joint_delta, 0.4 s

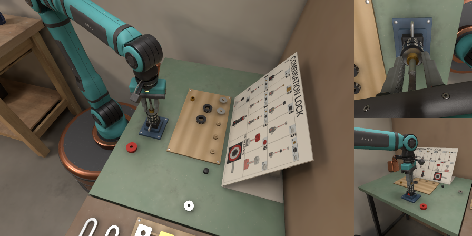R joints 44 -19 117 0 82 -126, 345 -277 112, 0 0 -100, -99 14 0, 29. Camera 406 -769 655, 4 63 -78, 100 -6 0

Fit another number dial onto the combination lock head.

R503499470504531491521
